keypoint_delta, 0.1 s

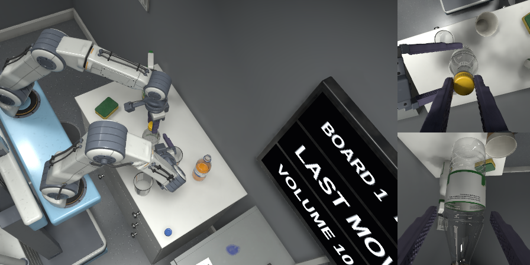R 46 1168 549, -25 57 78, -95 0 -31, 80. L 39 1085 563, 0 100 0, -38 0 92, 30. Camera 2326, 16 88 45, 98 -18 0

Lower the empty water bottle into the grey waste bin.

R514466459505501498504504500 L480507542510500473491500529
